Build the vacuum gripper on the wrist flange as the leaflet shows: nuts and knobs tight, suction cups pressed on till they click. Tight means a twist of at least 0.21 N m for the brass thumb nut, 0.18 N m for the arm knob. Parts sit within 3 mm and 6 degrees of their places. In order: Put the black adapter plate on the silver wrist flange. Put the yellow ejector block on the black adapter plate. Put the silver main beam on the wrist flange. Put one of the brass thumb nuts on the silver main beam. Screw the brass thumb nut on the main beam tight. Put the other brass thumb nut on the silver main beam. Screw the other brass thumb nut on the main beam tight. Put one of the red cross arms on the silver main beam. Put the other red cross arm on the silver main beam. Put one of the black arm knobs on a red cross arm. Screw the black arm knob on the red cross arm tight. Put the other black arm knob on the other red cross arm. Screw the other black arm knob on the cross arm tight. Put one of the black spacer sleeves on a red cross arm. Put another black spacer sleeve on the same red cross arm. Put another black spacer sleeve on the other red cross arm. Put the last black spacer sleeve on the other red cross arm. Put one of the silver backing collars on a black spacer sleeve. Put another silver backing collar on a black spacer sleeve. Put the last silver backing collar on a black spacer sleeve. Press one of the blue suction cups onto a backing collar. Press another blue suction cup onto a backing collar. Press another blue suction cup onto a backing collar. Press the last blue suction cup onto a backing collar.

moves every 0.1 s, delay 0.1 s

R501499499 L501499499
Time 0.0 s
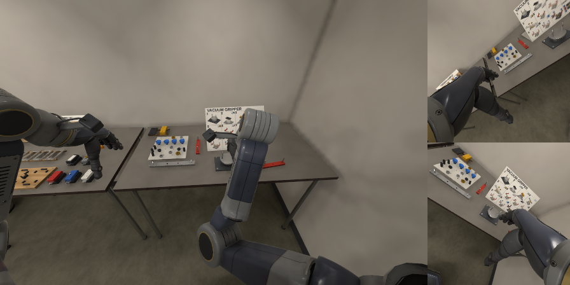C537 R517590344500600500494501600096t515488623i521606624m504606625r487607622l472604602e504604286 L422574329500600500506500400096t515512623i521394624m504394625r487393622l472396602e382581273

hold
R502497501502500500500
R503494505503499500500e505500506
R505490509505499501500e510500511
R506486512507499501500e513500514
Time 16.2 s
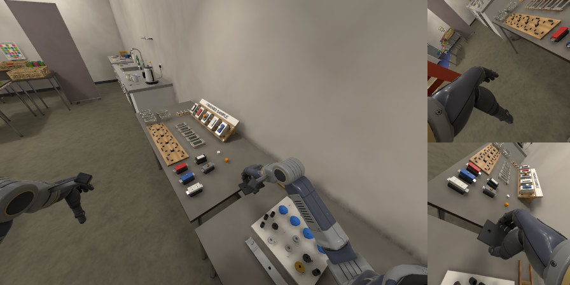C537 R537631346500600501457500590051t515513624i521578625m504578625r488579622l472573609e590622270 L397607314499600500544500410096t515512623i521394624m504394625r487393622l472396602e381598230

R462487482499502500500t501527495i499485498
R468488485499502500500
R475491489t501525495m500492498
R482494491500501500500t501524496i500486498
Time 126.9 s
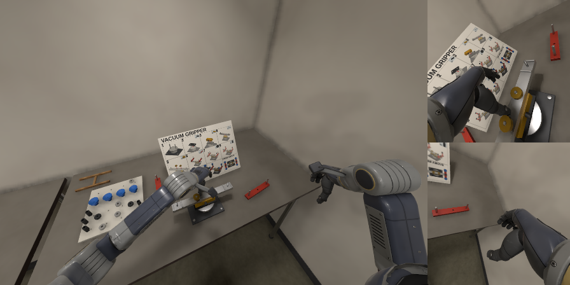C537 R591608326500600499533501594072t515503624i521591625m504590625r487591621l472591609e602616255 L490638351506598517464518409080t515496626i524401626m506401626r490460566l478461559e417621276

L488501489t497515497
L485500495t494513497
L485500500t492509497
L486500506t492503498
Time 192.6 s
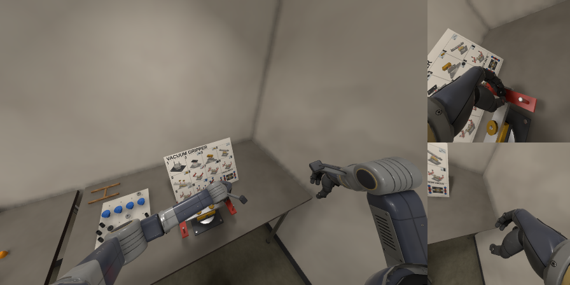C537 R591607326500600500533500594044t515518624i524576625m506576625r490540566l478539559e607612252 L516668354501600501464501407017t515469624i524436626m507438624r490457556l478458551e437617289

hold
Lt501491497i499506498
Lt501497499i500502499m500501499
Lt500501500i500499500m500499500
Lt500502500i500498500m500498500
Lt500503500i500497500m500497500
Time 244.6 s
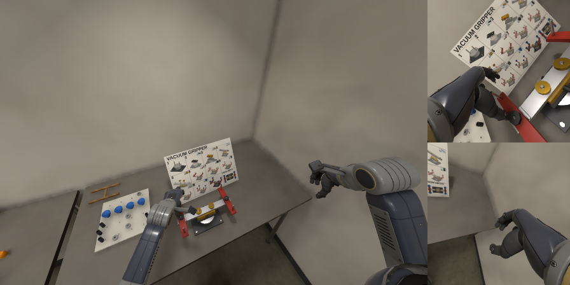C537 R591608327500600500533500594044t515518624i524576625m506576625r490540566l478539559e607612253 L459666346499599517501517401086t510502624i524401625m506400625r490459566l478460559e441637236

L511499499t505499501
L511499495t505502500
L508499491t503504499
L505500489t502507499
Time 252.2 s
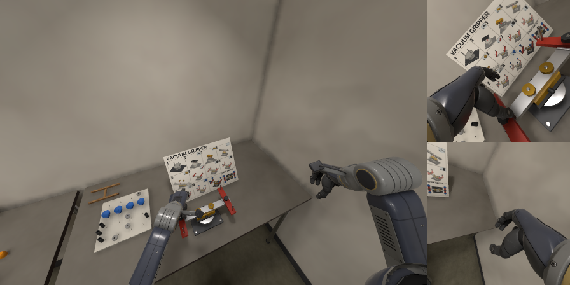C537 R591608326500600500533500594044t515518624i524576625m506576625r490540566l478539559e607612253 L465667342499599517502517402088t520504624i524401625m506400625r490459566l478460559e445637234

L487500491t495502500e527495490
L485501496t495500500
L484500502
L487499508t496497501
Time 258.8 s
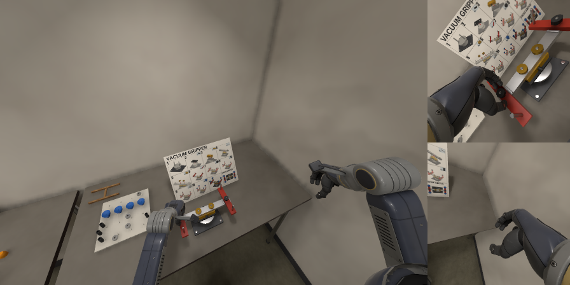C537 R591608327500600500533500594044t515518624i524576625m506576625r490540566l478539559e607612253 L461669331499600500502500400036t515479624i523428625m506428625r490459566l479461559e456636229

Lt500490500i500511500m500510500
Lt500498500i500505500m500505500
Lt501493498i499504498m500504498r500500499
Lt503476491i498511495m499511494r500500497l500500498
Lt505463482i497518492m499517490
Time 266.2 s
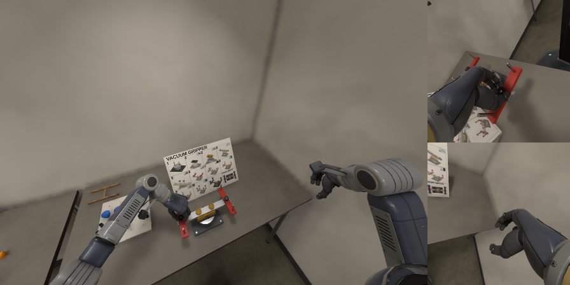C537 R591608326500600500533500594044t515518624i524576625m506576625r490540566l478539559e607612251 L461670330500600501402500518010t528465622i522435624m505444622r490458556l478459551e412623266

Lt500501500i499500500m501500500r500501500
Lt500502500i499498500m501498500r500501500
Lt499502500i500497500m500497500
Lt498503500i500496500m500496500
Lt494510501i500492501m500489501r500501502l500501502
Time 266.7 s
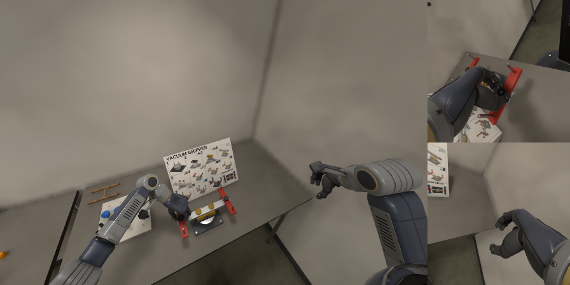C537 R591608326500600500533500594044t515518624i524576625m506576625r490540566l478539559e607612251 L461669330500600501402500519016t529468623i522433624m505441623r490459556l478459551e412623266

Lt490511501i501495500m501486501r500501506l500502505
Lt490508501i501499500m502488501l500501504
Lt493503501i501501500m501495501
Lm501500501r500500502l501500502
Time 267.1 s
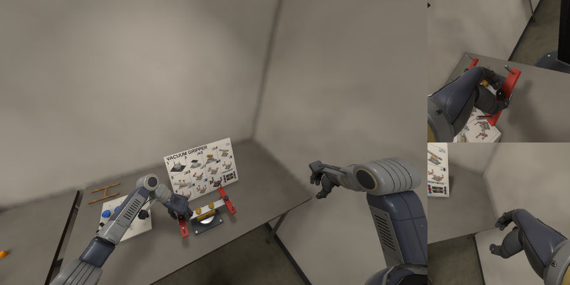C537 R591608327500600500533500594044t515518624i524576625m506576625r490540566l478539559e607612253 L461669330500600501402500519036t520479624i523427625m505427624r490460561l478460555e412623267

Lt498500501r500500502
L499499499500499500500r500500502l500500502
L499500498500484500500t499500500r500500502l500500502
L499500498500463500500r500500502
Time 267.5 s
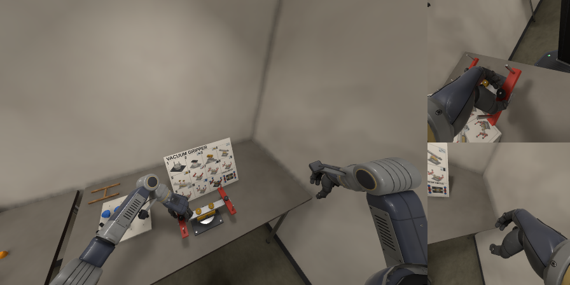C537 R591608326500600500533500594044t515518624i524576625m506576625r490540566l478539559e607612252 L461669330500600501402500519037t516480625i524427625m506427625r490460564l479460557e412623267

L500499498500451500500
L500499499501449500500l500501501
L500499499501449500500
L501499500500449500500
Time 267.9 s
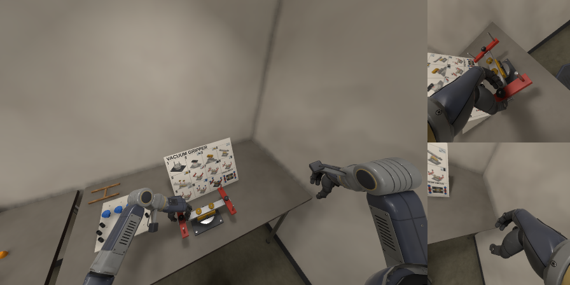C537 R591608326500600500533500594044t515518624i524576625m506576625r490540566l478539559e607612252 L461670330500600500411500455037t515479625i524427625m506427625r490460566l479461559e424634248

L500499500500463500500
L499500499500485501500
L499500499500497501500
hold
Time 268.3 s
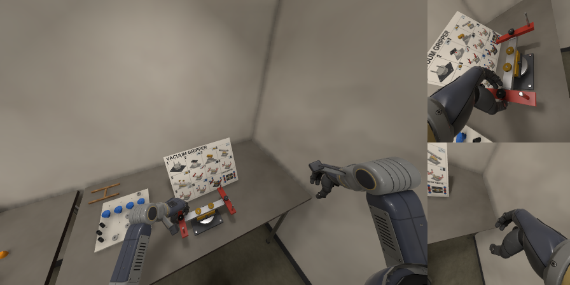C537 R591608327500600500533500594044t515518624i524576625m506576625r490540566l478539559e606612253 L461669330500600500446500416037t515480625i524427625m506427625r490460566l478461560e442637236

L499500499t500498500i500501500m500501500
Lt500489500i500509500m500510500
Lt500487500i500511500m500512500
Lt500495500i500508500m500507500
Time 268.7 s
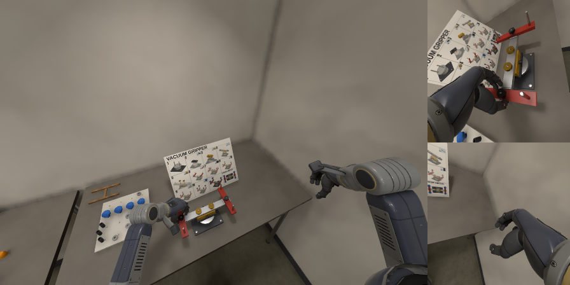C537 R591608327500600500533500594044t515518624i524576625m506576625r490540566l478539559e607612253 L461669330500600500446500416031t515476625i524430625m506430625r490460566l478461560e442637236

Lt501489496i499502499m500502498r500500499l501499499
Lt502474489i498508496m499508494r500500497l501499497
Lt505461481i498515494m499515492
Li498516494m499516493r500500497l500500497
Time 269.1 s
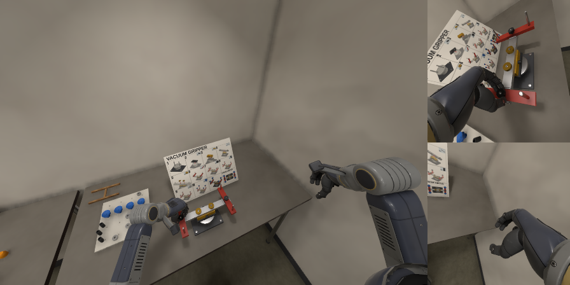C537 R591608327500600500533500594044t515518624i524576625m506576625r490540566l478539559e607612253 L461669330499600500446499416018t516470624i523437624m506437624r490460565l479461558e442637236

L500499500501501500500t504462481i498518493m499518492r500500497
L500499500501512500500r500500497l500500498
L500499500500527500500r500500497l501499498e456495521
L500499500500537500500r500500497l501499498
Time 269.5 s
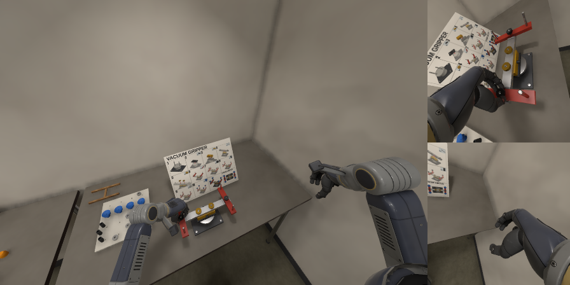C537 R591608327500600500533500594044t515518624i524576625m506576625r490540566l478539559e607612253 L461670330499600500440500420015t517469624i524438624m505438624r490460561l479460555e440637237

L500500499500540499500t500461480m501515493l500499498
L500499499500540499500t496462481i496518493m501513494r500499498l500500498
L501499498500539500500t493464482l500499498
L502499497500539500500t490466483m500511494r499499499
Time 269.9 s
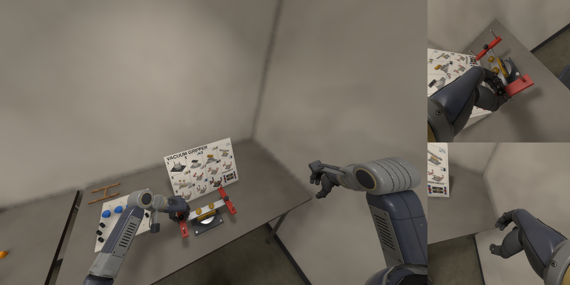C537 R591608327500600500533500594044t515518624i524576625m506576625r490540566l478539559e607612252 L461670330499600501406500465013t525467623i525436625m506441623r491459558l479459552e419631251

L501499496499539499500t488468484m500508495r499499499l500499499
L501499495499528499500t484470486m500505497
L501499495500513500500t481473487i499517494m501503498r500499499
Lt478476488i500516495m501501499r500499499
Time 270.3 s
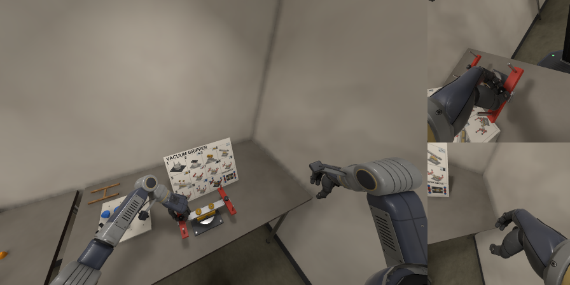C537 R591608326500600500533500594044t515518624i524576625m506576625r490540566l478539559e607612251 L461670330500600500401500516008t530463622i522435625m505446622r490458556l478458551e412623265

Lt477477489i500515495m501500499
L501499494t484480491i499514496
Lt494492498i499506499m501500500
Lt501500500i499500500m500500499
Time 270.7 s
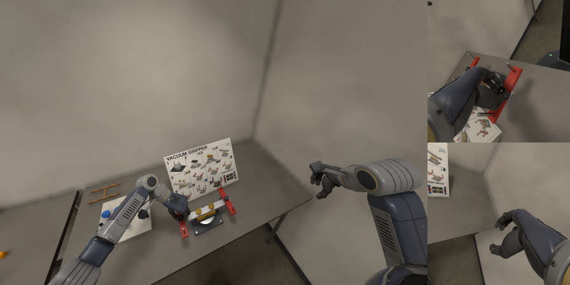C537 R591608326500600500533500594044t515518624i524576625m506576625r490540566l478539559e607612251 L461669331500600501402500518008t530463622i524434625m505445622r490458556l478458551e412623266

L501499494t500502500i499499500m500498500
Lt498503500i500497500m500496500
Lt498504500i500496500m500494501
Lt493512501i500490500m500484502r500501502l500501501
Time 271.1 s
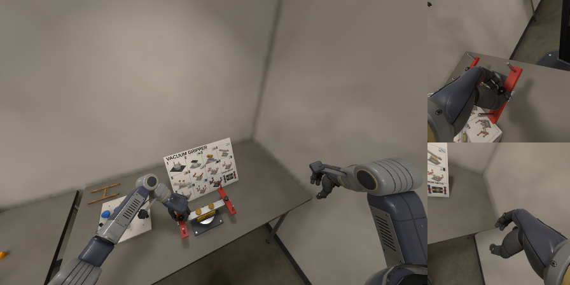C537 R591608326500600500533500594044t515518624i524576625m506576625r490540566l478539559e607612251 L461669331500600501402500519012t532466622i523432625m505446622r490458556l478458551e411623266

Lt489512502i501489500m501480503r500502506l501502505
Lt489509502i501491500m501478503r500501505l500501504
Lt492504501i501500500m502492501l500501503
Lt495501500i500506500m501501500r500500502l500500502
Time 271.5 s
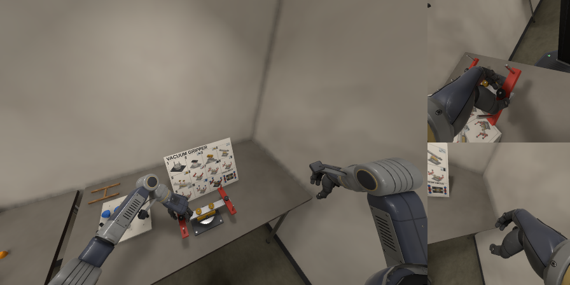C537 R591607326500600500533500594044t515518624i524576625m506576625r490540566l478539559e607612252 L461669330500600501402500519040t521478624i523421625m505426625r490459561l479460555e412623267

L499495500m501504500r500500502
L499487500t498500500r500500502l500500502
L492481501500496500500r500500502
L482477503500490500500r500500502l500500502
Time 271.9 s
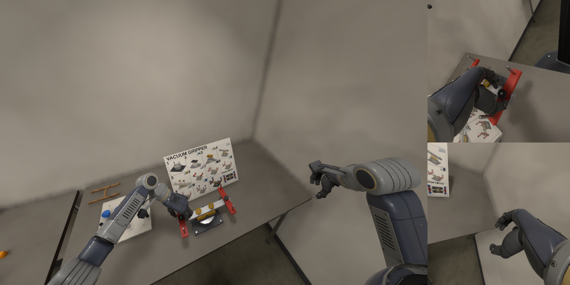C537 R591608326500600500533500594044t515518624i524576625m506576625r490540566l478539559e607612252 L461667330500600501402500519037t516479624i523427625m507426625r490459563l478460557e411622267

L470482506500486500500r500500502e488496492
L459491509500484500500
L454499510500482500500r500501501l501501501
L453503511500482500500
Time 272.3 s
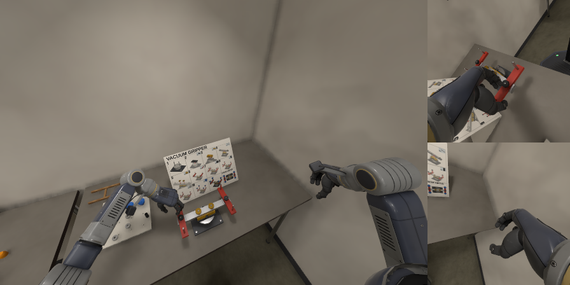C537 R591608326500600500533500594044t515518624i524576625m506576625r490540566l478539559e607612252 L449660333500600501400500500037t515479624i523427625m507427625r490459565l478460559e407621264

L453506510500483500500
L453508510500483500500
L454512510500482501500e492497494
L457516510500482501500
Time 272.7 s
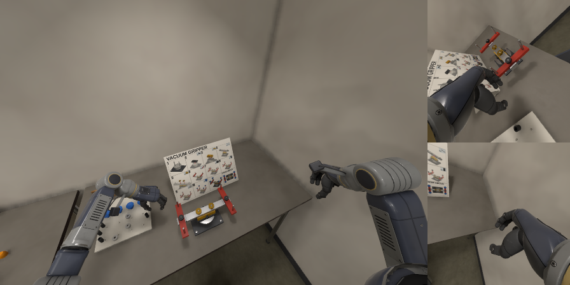C537 R591608326500600500533500594044t515518624i524576625m506576625r490540566l478539559e607612252 L429662338500600500404500473037t515479624i523427625m507427625r490460566l479461560e404621260

L463523509500483500500
L472531507501484500500
L482533504501486501500
L491530502500488501500
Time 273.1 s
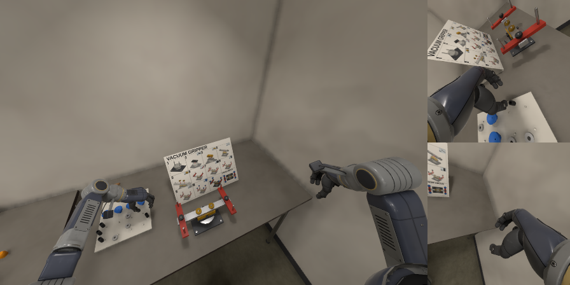C537 R591607326500600500533500594044t515518624i524576625m506576625r490540566l478539559e607612252 L413672343500600500414500449037t515479624i523427625m507427625r490460566l479461560e404621258

L497523500500492501500
L499516499501495501500
L500509499
hold
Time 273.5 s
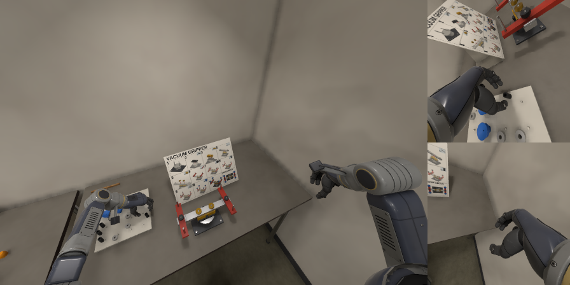C537 R591607326500600500533500594044t515518624i524576625m506576625r490540566l478539559e607612252 L410683344499600500421500438037t515479624i523427625m507427625r490460566l479461560e407624257

hold
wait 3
L500499500
hold
hold
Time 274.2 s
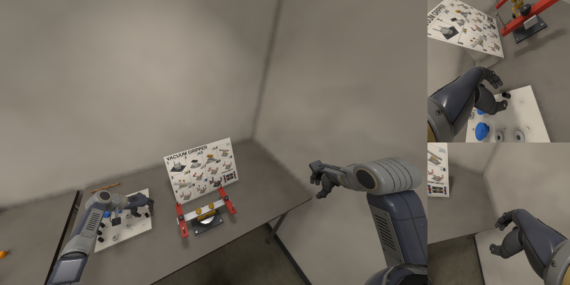C537 R591607326500600500533500594044t515518624i524576625m506576625r490540566l478539559e607612253 L410684344499600500422500438037t515479624i523427625m507427625r490460566l479461560e407624257

hold
L500504499t500496500i500504500m500504500
L501510499
L501512499t500495499i500502500m500502500
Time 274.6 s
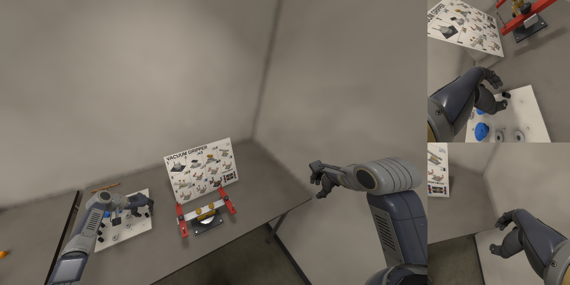C537 R591607326500600500533500594044t515518624i524576625m506576625r490540566l478539559e607612253 L410685344499600500422500438033t515477624i523429625m507429625r490460566l479461560e407624257

L500511499t501483496i499507499m499507498r500499498l500499498
L500508499t500496500i500502500m500502500r500499500l500500499
L501505500t501490498i500506499m500506499r500500498l500500498
Lt499509502i501497501m500497501r500500501l500500501
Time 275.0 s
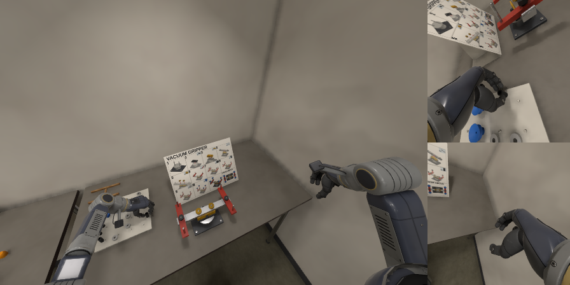C537 R591607326500600500533500594044t515518624i524576625m506576625r490540566l478539559e607612252 L410690344499600500422500438018t516467623i523434625m506434624r490459565l479461558e408624258

L500500499
hold
Li500499500
Lt500495500i500505499m500503500
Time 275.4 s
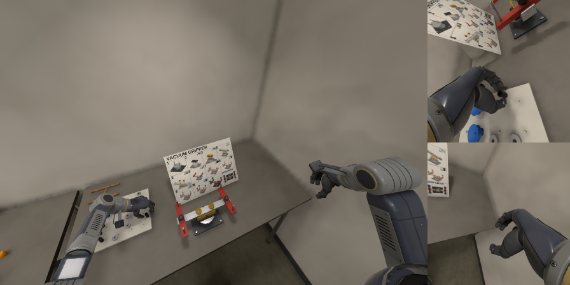C537 R591607326500600500533500594044t515518624i524576625m506576625r490540566l478539559e607612252 L410690344499600500422500438028t515474624i524431626m506431625r490459566l478461559e408624258

Li500506500m500504500
Lt500495500m500504500
Lt500496500i500505500m500504500
Lt500496500i500506500m500504500
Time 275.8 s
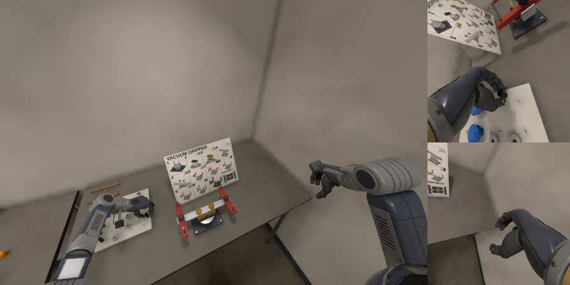C537 R591607326500600500533500594044t515518624i524576625m506576625r490540566l478539559e607612252 L410690344499600500422500438018t515469624i524437626m506435625r490459566l478461559e408624258

Lt500496500i500506500m500504500
Lt500496500m500504500
Lt500498500m500504500
Lm501500500
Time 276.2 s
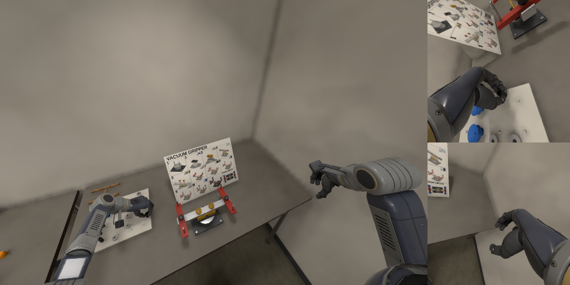C537 R591607326500600500533500594044t515518624i524576625m506576625r490540566l478539559e607612252 L410690344499600500422500438010t515466625i524443626m506440625r490459566l478461559e408624258

Lt501494498i499504499m500501499r500500499
Lt501489496i499505498m500503498r500500497l501500498
Lt501488496i499506498m499505498
Lr500500497l501500497
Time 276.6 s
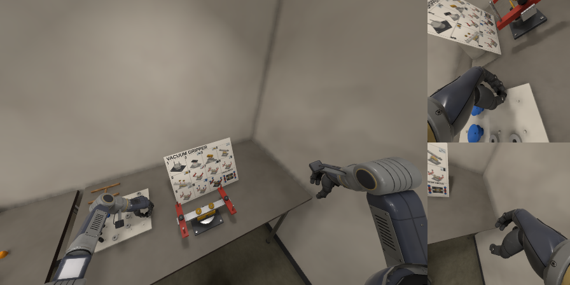C537 R591607326500600500533500594044t515518624i524576625m506576625r490540566l478539559e607612252 L410690344499600500422500438007t515464624i524444626m506440625r490459564l479461558e408624258

L500498499i498506498m500506498r500500497
L500492499r500500497l500500498
L501483498500499500500r500500497l500500498e495498496
L506473499500496500500
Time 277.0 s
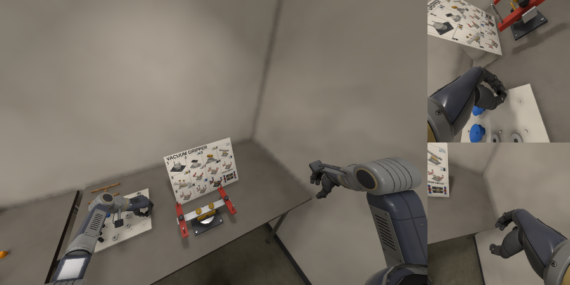C537 R591607326500600500533500594044t515518624i524576625m506576625r490540566l478539559e607612252 L410688344499600500422500438007t514464624i524444626m506440625r490460560l479460555e408624258

L513466501500493500500t502489497i499506498r500499497l500499498
L525467505500491499500
L535470508500491499500
L542474510500491500500r499499498l500499498
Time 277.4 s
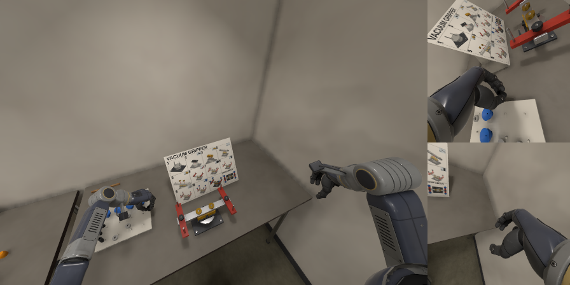C537 R591607326500600500533500594044t515518624i524576625m506576625r490540566l478539559e607612253 L418675346500600501429500429007t515464624i524444625m506440625r490459558l479460553e409626254

L545479511500490500500
L546483511500490500500e508502508
L546485511500490500500
L545484512500490500500
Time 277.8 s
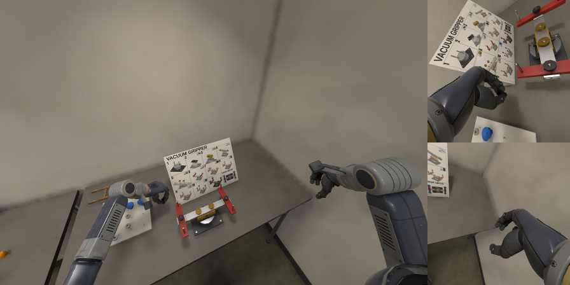C537 R591608326500600500533500594044t515518624i524576625m506576625r490540566l478539559e607612252 L438666351499600500440499420007t515464624i524444625m506440625r490458556l478459551e413628256

L546483512500490499500
L546484512500490499500
L547485511500490500500
L547485511501490500500
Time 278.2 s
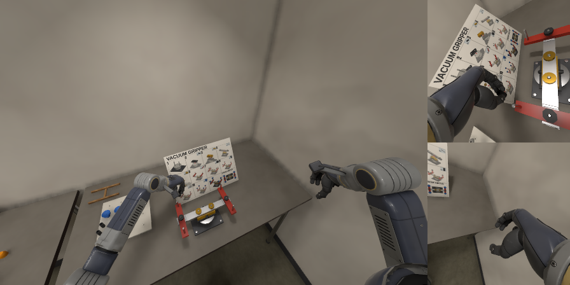C537 R591608326500600500533500594044t515518624i524576625m506576625r490540566l478539559e607612252 L458659357499600499453499412007t515464624i524444625m506440625r490458556l478459551e417627263

L547484511501490500500
L547484511500490500500e514487533
L548484511500490500500e518485535
L547485511501490499500e523485534
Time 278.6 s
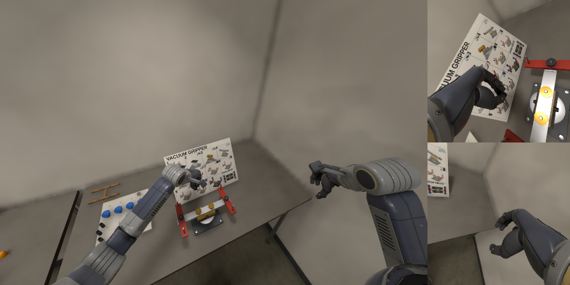C537 R591608326500600500533500594044t515518624i524576625m506576625r490540566l478539559e607612252 L480652362499600499467499406007t515464624i524444625m506440625r490458556l478459551e423623276

L546486512501490499500
L544488512500491500500
L541492510500491500500
L534501507501492499500
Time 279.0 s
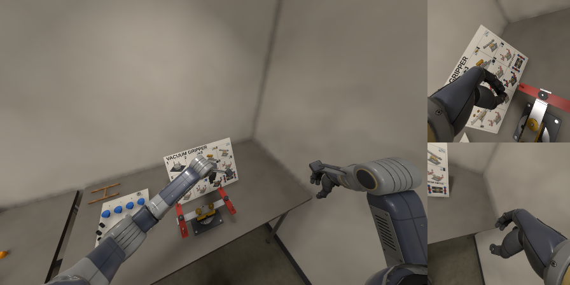C537 R591607326500600500533500594044t515518624i524576625m506576625r490540566l478539559e607612252 L500647367499600499481499402007t515464624i524444625m506440625r490458556l478459551e435616290

L526509504501494499500
L513513502
L503512500500499500500
L499508498500499500500
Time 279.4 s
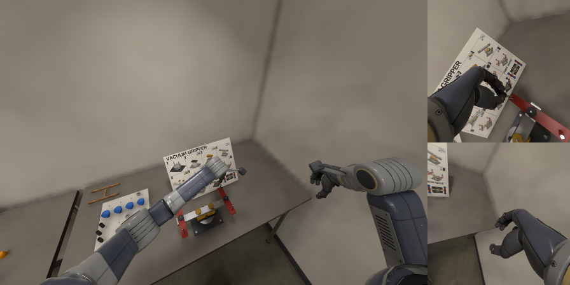C537 R591607326500600500533500594044t515518624i524576625m506576625r490540566l478539559e606612252 L509651370499600500488499401007t515464624i524444625m506440625r490458556l478459551e444613295

hold
hold
L499499499
hold
hold
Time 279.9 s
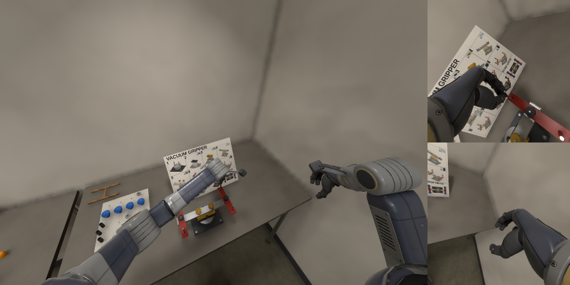C537 R591607326500600500533500594044t515518624i524576625m506576625r490540566l478539559e607612252 L510652369499600500489500401007t515464624i524444625m506440625r490458556l478459551e445613294

L498499499
L497499499
hold
hold
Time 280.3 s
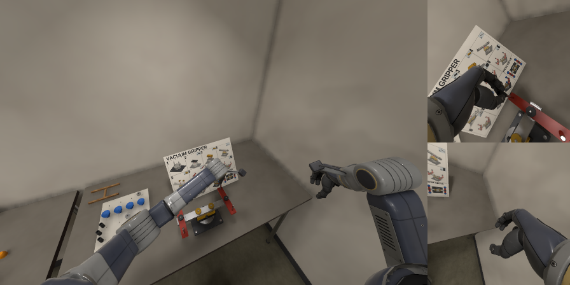C537 R591607326500600500533500594044t515518624i524576625m506576625r490540566l478539559e607612252 L509652370499600500489500401007t515464624i524444625m506440625r490458556l478459551e445613294

hold
L500500497504500500500
L501501495507500499500
L500502496
L499502498i499505499m499506497r500499500
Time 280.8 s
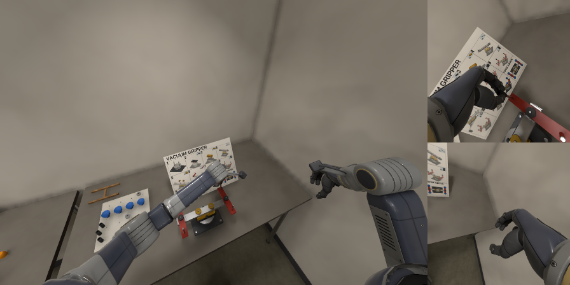C537 R591607326500600500533500594044t515518624i524576625m506576625r490540566l478539559e607612252 L510653369500600505489505401007t515464624i524444625m506440625r490458556l478459551e444615292

hold
hold
hold
hold
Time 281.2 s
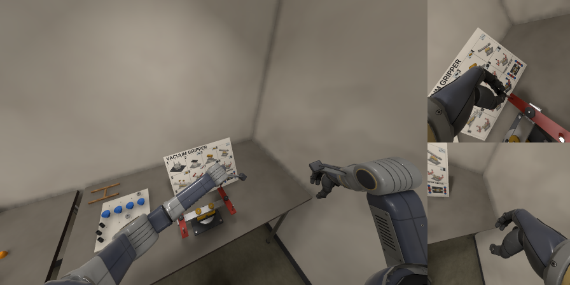C537 R591607326500600500533500594044t515518624i524576625m506576625r490540566l478539559e607612252 L510654369500600506489506401007t515464624i524444626m506441625r490457556l478459551e444616292

L499499498500500499500
L499499498500500498500
L499501499
L499502499
